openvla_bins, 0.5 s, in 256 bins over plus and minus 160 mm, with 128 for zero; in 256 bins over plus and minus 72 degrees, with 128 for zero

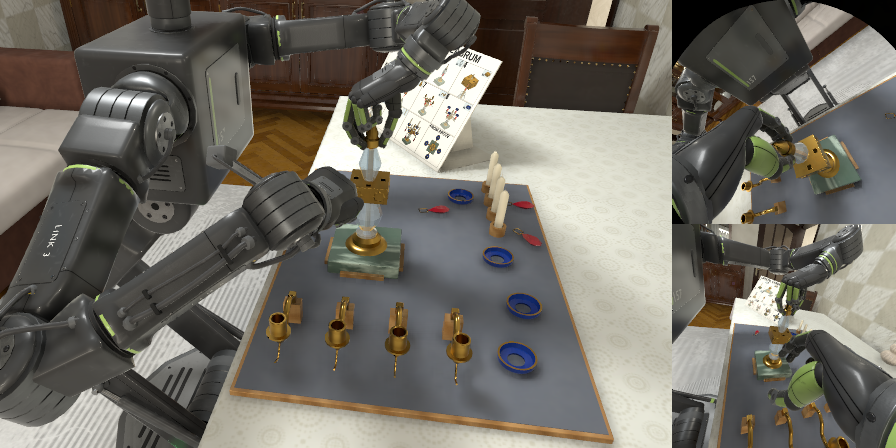R -33 -8 752, -15 44 89, 59 -68 43, 53, tips 15 13 124, 24 80 126, 6 81 125, -10 40 66, -21 39 60. L 60 -142 887, -2 84 54, 100 4 -4, 17, tips 14 -29 124, 24 -62 126, 6 -61 126, -10 -43 56, -22 -42 51. Base. Camera 616, 1 -84 -54

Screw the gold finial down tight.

128 128 128 128 128 128 140 128 128 128 128 128 128 128 128 128 128 128 128 128 128 128 128 128 128 128 128 128 89 127 149 132 129 111 131 128 112 131 128 128 130 128 128 128 128 128 128
